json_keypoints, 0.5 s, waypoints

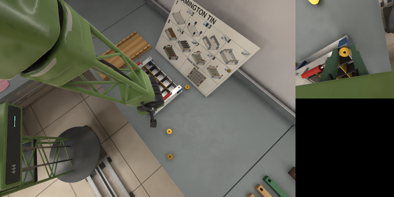R 795 5 915, 0 1 -100, -99 -12 0, 31. Base. Camera 781 -144 1556, 3 32 -95, 95 -30 -7
{"arm": {"points": [795.4, 3.8, 1035.0, 820.9, 7.7, 915.1, 770.1, 1.5, 915.0]}, "base": [0.0, 0.0, 0.000]}

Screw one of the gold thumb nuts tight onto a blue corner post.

{"arm": {"points": [795.4, 4.2, 1034.8, 811.4, 24.6, 914.9, 779.5, -15.3, 914.8]}}
